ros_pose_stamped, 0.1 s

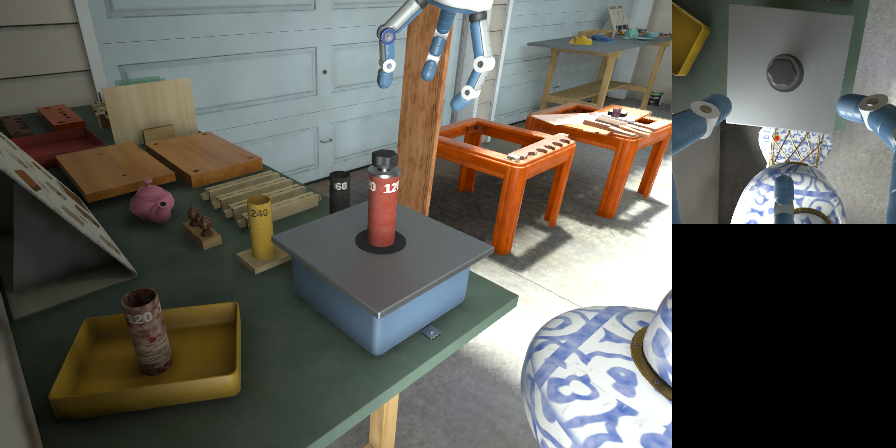R 424 92 249, 25 6 -97, -37 -91 -16, 88, tips 0 -52 147, 45 26 146, -45 26 146. Camera 39 538 357, 69 -55 -47, -62 -78 0
pose: {position: {x: 0.4242, y: 0.0916, z: 0.2495}, orientation: {x: -0.971, y: 0.200, z: -0.117, w: 0.057}}
gripper: {position: 0.0884}
thumb: {thumb_x: 0.0000, thumb_y: -0.0522, thumb_z: 0.1466}
index: {index_x: 0.0453, index_y: 0.0263, index_z: 0.1463}
middle: {middle_x: -0.0451, middle_y: 0.0260, middle_z: 0.1463}

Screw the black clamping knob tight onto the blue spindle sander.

finished: true
